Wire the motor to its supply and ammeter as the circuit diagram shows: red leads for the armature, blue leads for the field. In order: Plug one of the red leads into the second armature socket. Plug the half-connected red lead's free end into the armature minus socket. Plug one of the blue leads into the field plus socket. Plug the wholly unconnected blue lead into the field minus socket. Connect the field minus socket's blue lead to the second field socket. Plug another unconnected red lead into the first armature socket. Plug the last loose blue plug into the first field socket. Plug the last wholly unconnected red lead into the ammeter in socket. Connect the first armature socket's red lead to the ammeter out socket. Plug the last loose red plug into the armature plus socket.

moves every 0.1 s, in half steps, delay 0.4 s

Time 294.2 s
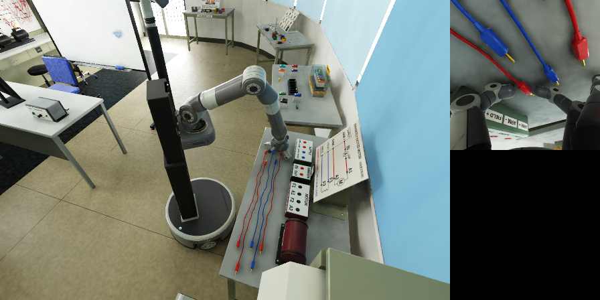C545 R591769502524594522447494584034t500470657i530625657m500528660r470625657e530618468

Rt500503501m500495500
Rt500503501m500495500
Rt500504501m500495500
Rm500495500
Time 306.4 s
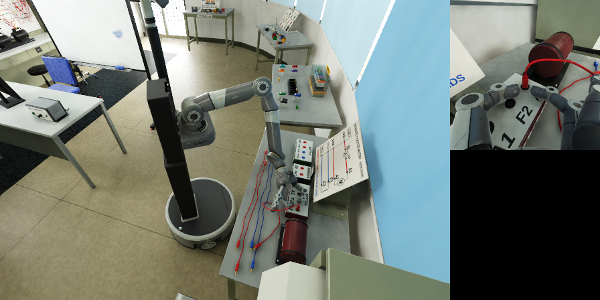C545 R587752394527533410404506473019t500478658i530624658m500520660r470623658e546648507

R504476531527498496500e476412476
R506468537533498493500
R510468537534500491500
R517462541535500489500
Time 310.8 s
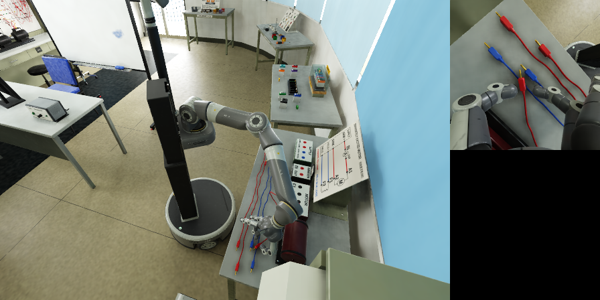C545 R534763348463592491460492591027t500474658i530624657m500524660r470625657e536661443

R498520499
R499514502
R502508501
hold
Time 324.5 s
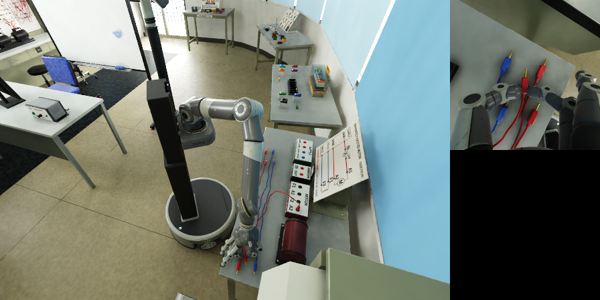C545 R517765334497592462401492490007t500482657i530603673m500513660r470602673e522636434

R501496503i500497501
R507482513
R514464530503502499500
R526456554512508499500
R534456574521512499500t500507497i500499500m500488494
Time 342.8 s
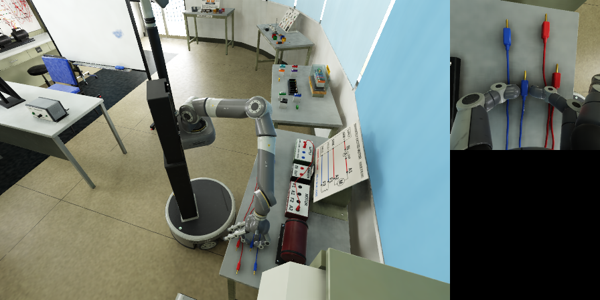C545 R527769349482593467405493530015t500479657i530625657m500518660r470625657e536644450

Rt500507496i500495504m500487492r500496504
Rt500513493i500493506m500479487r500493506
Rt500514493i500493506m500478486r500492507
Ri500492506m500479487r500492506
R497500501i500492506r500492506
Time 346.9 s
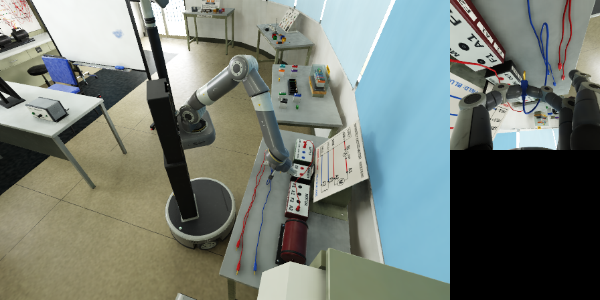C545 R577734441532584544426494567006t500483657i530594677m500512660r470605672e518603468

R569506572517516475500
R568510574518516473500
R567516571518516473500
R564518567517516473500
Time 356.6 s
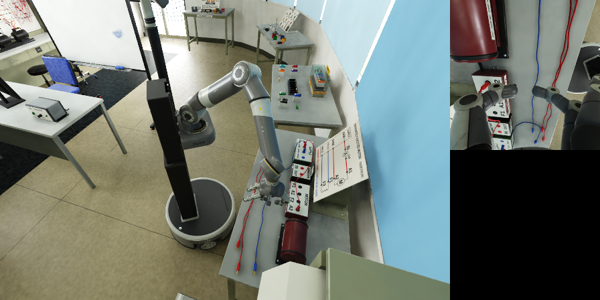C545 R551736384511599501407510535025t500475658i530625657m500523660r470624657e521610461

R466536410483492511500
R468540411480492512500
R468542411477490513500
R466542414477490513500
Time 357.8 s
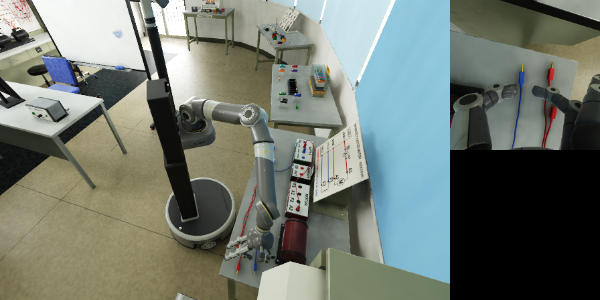C545 R528760328487593466402492516025t500475658i530625657m500523660r470624657e529647437

R500500500
hold
hold
hold
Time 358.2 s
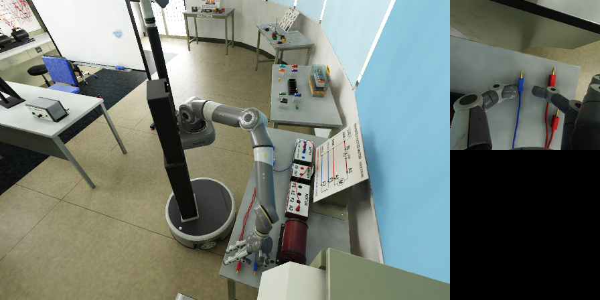C545 R527762325486593465402492517025t500475658i530625657m500523660r470624657e529650435

R502500501
R502502501
R503514499
R504524497500502500500
R504526497
R502522501
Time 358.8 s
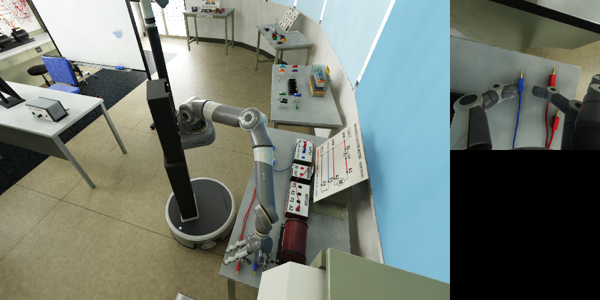C545 R527762325487592464402492517025t500475658i530625657m500523660r470624657e529650435

R500518500
R498514499
R498510499
hold
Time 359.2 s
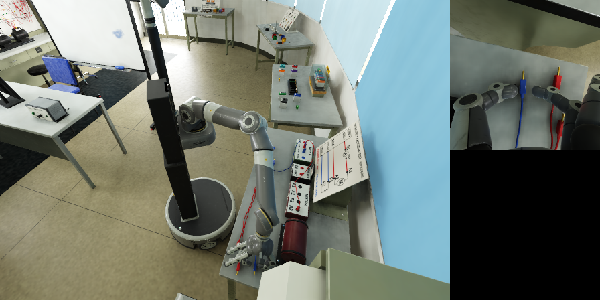C545 R528767325486593465402492518025t500475658i530625657m500523660r470624657e529653434

R497506501500500500500
hold
hold
Rt500503501m500496500
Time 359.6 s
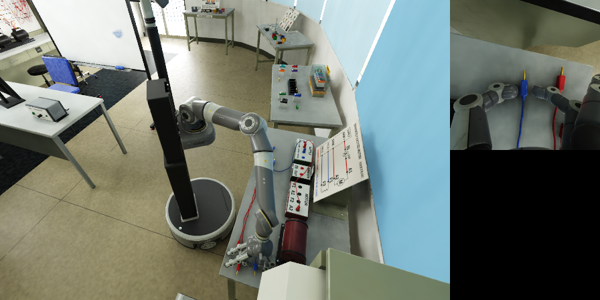C545 R528769325487592464402492517024t500475657i530625657m500523660r470624657e529655434

Rt500504501m500495500
Rm500495500
Rt500503501m500495500
Rt500503501m500495500
Rm500495500
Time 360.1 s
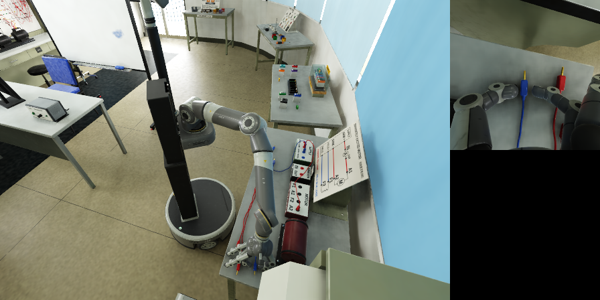C545 R528769325487592464402493517023t500476657i530625657m500522660r470624657e529655434

Rt500503500m500495500
Rt500500499m500496498
Rt500505497i500496503m500489493r500495505
Rt500510494i500493506m500482488r500493506
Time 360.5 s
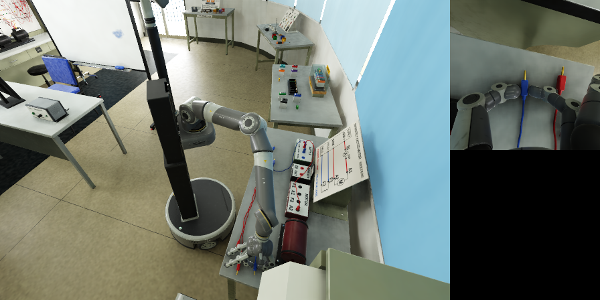C545 R528769325487592464402493517013t500480658i530625657m500516660r470624657e529655434

Rt500512493i500493506m500480487r500493506
Rt500513494i500492506r500492506
Ri500492506m500480489r500492506
R500498500i500492506
R500494500i500492505r500492506
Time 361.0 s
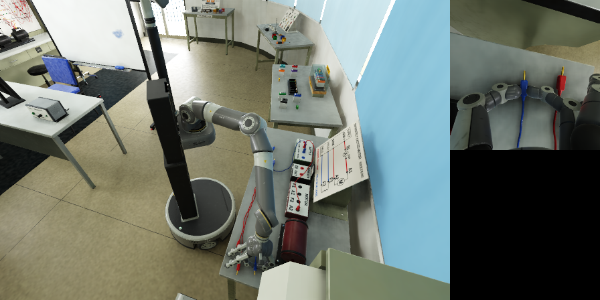C545 R528770325487592464402493517007t500481656i530621660m500512659r470621660e529655434

R501486498i500492505m500480488r500492506
R500482500i500494504r500492505
R500476500t500511495i500493504m500482489r500492505
R502474501t500507497m500487493r500492505
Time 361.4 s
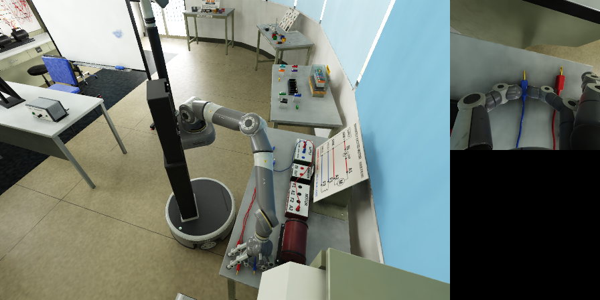C545 R527769325486592465402492517006t500482656i530612667m500512659r470618663e529655434

R502484501t500505498m500491495r500492505
Ri500497501r500492505
Rm500491495r500495503
Ri500498501r500498501
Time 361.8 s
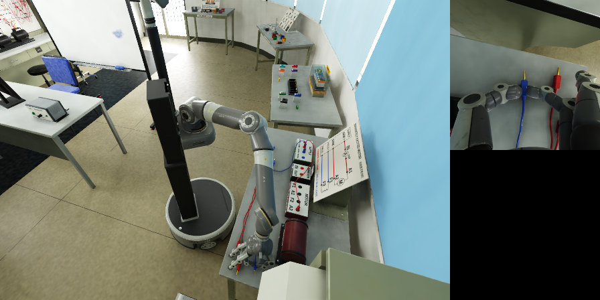C545 R527766325486592464402492517006t500482657i530604673m500512659r470608670e529653435

Ri500497501
R498498499
hold
R497498501
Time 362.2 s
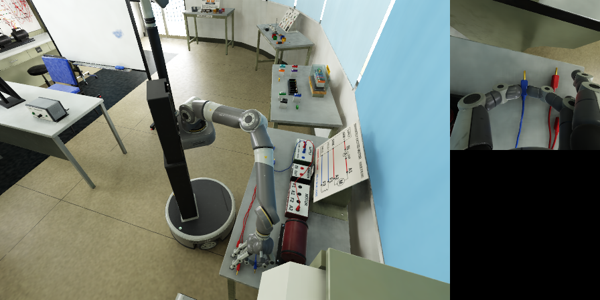C545 R528764325487592464402492517007t500482657i530598675m500513660r470599675e529651435

hold
hold
hold
R505478512
R511458526503502499500
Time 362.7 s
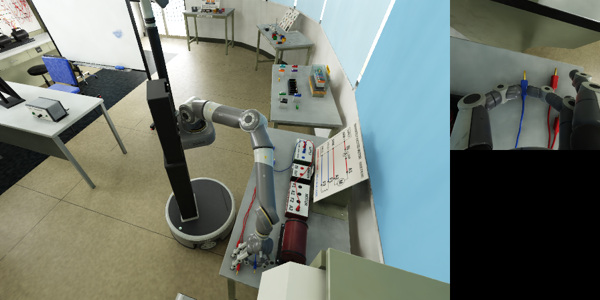C545 R527764325486592464402492517007t500482657i530595676m500513660r470599675e529651435

R522448548510506498500t500506497m500490494r500499500
R529450565520510497500e498450521
R535452575526514493500t500508496m500487493r500499500e489448512
R535456579531518492500t500509496m500485492r500498501
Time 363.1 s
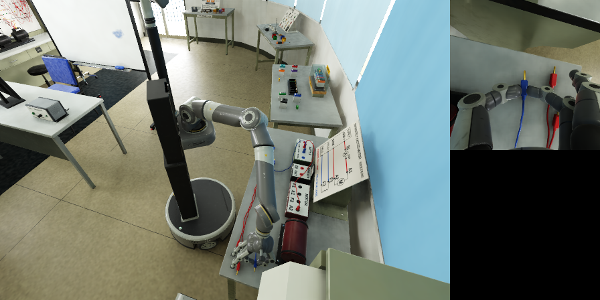C545 R528760326487593465402493517007t500482657i530595676m500513660r470599675e529650436

R536460586531518492500t500510494m500483490r500497501
R539462590530516491500t500511494m500481489
R542464592528514490500t500513493m500480487
R543466590527514492500
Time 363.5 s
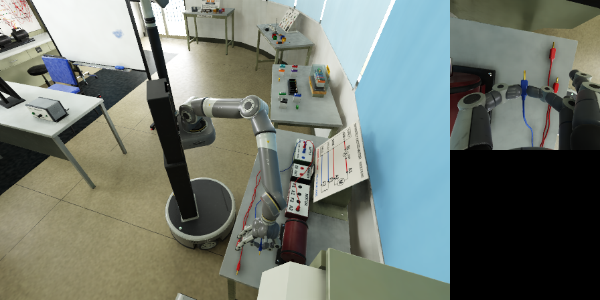C545 R535750341488597480403494525007t500482657i530595676m500512660r470597675e529638442

R543468590525512491500
R544470588523512490500t500512493
R544470588524514488500
R545472587524514488500
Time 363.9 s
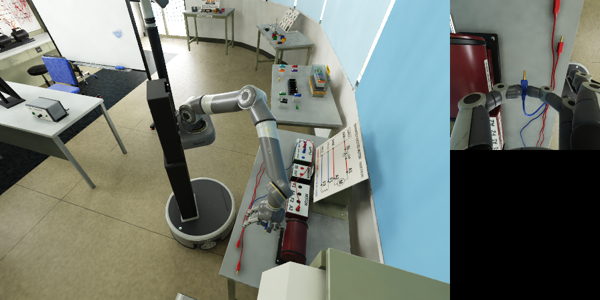C545 R544741362494600501407494535006t500482657i530595676m500512659r470594676e527628446

R547478588524512488500
R549484588524512488500
R550486587523514487500
R550488585523514487500
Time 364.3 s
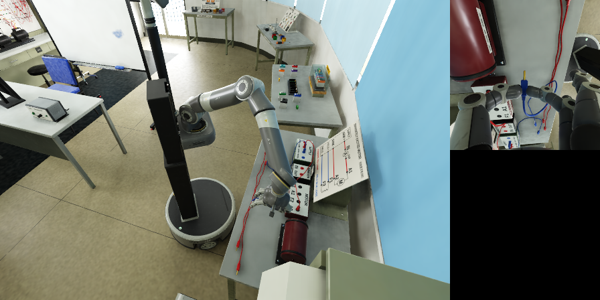C545 R554735381504598517410496544006t500482657i530595676m500512659r470594676e524620451

R551492588522514484500
R552494590522514484500
R555496589522514484500
R556498588520514483500
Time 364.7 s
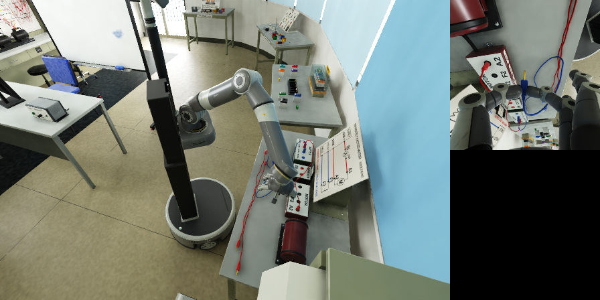C545 R565731401515594532415496552006t500482657i530595676m500512659r470594676e521613455

R556500588520514483500
R555500589518514482500
R554504587519514481500
R557506586519514481500
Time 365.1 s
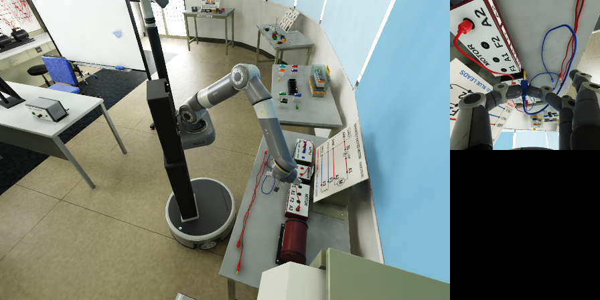C545 R577730421529585543420497560006t500482657i530595676m500512659r470594676e520609458

R558508584517516480500t500513493m500478487
R558512587517516480500
R559516585519518476500
R559518582520518474500
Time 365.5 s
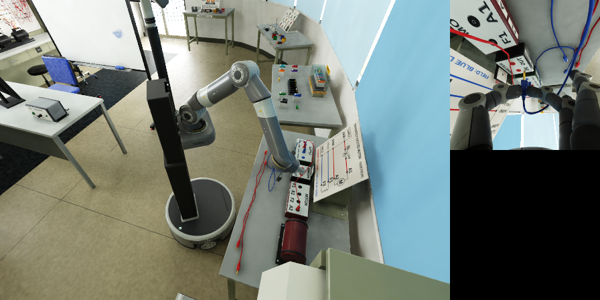C545 R589730441545574551427498568006t500482657i530595676m500512659r470594676e519607461

R554522578517518475500
R554524573517518475500
R551534567514516478500
R548542559511514483500
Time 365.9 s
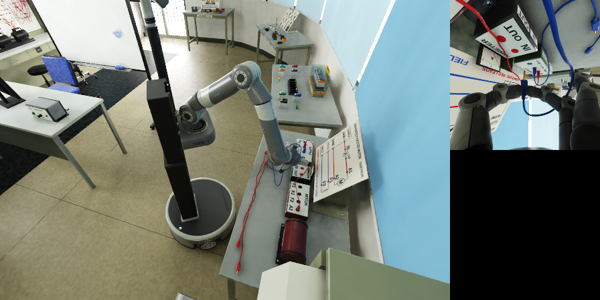C545 R603732460562558553436499577006t500482657i530595676m500512660r470594676e521609462

R536542544506508489500
R523538525
R513524509501502498500
R505510503t500512494i500499500m500480488
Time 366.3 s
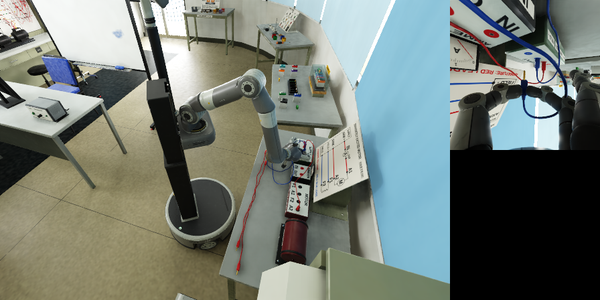C545 R615738476576541550445499583006t500482657i530595676m500512660r470594676e527618460

Rt500509496i500497501m500485492r500498501
R500502500t500506498m500489495
Ri500499501
Rt500507497i500501500r500501500
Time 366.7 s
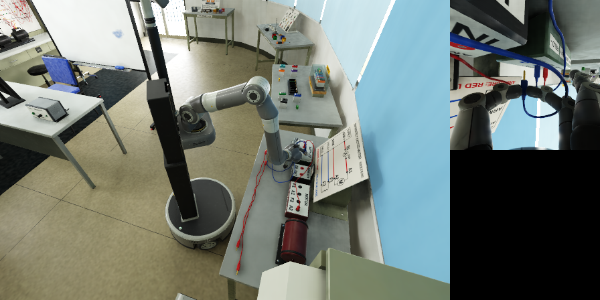C545 R619745480579537549447500585006t500482657i530595676m500512660r470594676e533626460

hold
hold
hold
hold
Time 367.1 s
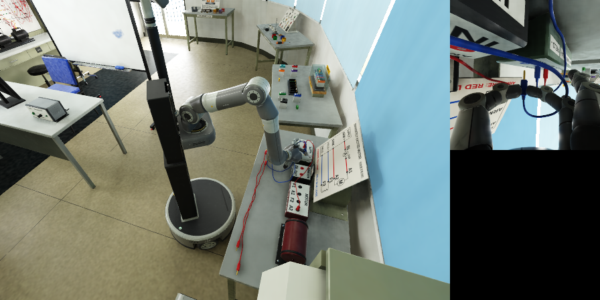C545 R620745480579537549447500585007t500482658i530593677m500512660r470593677e533627460

R500500500
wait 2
R500506500
R498512499
R499514497
R501514498
R500512500
R500510500
R500508500
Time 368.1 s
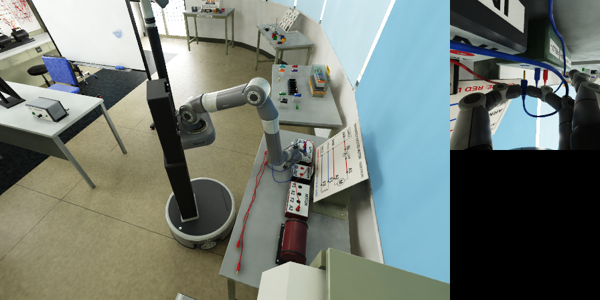C545 R619747480579538549447500585007t500482658i530594677m500512660r470594677e533628460

R500508500
R499506497
Rt500509496i500501499m500486493r500500499
Rt500510495m500484491
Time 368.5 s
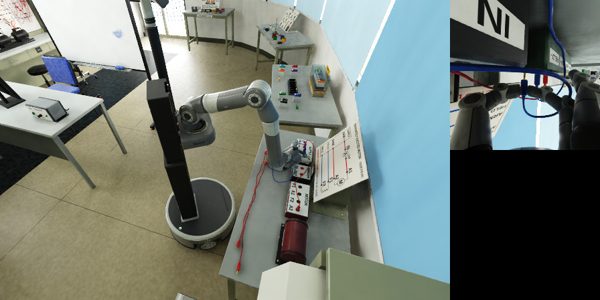C545 R619749480579537549447500585007t500482658i530594677m500512660r470594677e534630459

Rt500511494m500482489
R500504500t500513493m500479487r500501500
R500510500t500514492m500477485
R500516500t500514492
